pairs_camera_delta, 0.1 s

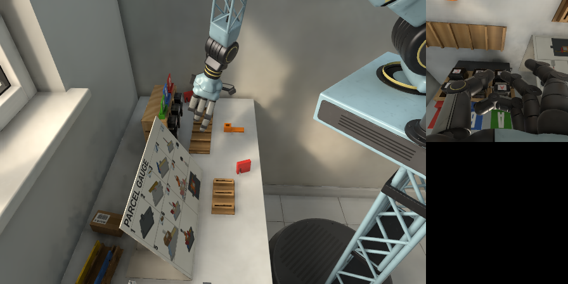R -60 -108 1100, -32 70 64, -5 67 -74, 11, tips 0 -18 175, 30 66 179, 0 17 178, -30 -25 120. Base. Camera 840, 0 -74 -67

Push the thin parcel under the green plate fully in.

position x=+5 y=-9 z=+4 rotation rx=+0.0 ry=-0.9 rz=+1.0 grip=+31 thumb thumb_x=+0 thumb_y=-17 thumb_z=+1 index index_x=+0 index_y=-31 index_z=+0 middle middle_x=+0 middle_y=+16 middle_z=+0 ring ring_x=+0 ring_y=+50 ring_z=+56 | base forward=+0 left=+0 turn_left=+0.0
